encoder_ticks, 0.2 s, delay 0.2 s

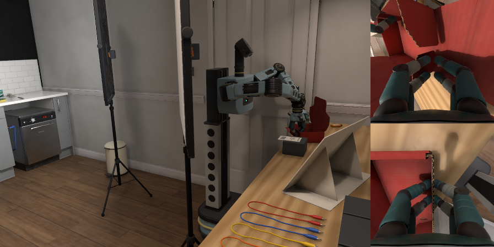R joints 101 10 -111 94 98 -69 -127, 427 26 864, 3 2 -100, -88 -47 -4, 0, tips 19 -6 130, 19 6 130, -19 6 130, -19 -6 130. L joints -41 116 4 118 -6 18 80, 437 226 853, 33 -65 -68, -32 60 -73, 6, tips 18 12 131, 19 -11 131, -19 -11 131, -19 11 131. Torso joints 654. Base. Camera 742 -1769 1392, -52 82 -25, 85 53 -4
3194,2166,785,3122,3160,1263,604,0,19,-6,130,19,6,130,-19,6,130,-19,-6,130,1579,3362,2096,3389,1976,2249,2957,6,18,12,131,19,-11,131,-19,-11,131,-19,11,131,654,0,0,2048

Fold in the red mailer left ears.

3194,2165,784,3121,3160,1262,606,0,19,16,117,19,-30,100,-19,-29,102,-19,28,103,1514,3394,2170,3393,1998,2213,2967,8,18,12,131,19,-13,132,-19,-11,131,-19,12,131,654,0,0,2048
